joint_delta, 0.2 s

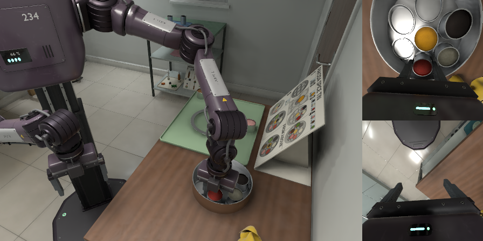R joints 6 -4 -41 106 2 -114 40, 374 36 132, 0 0 -100, 0 100 0, 110. L joints 65 52 -87 66 -69 -7 51, 516 393 38, 0 0 -100, 78 62 0, 49. Torso joints 829. Base. Camera 883 113 689, -72 33 -61, 42 91 -1

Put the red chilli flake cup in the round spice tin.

R500500500499500500500500 L495495499491506501496493 B500500500
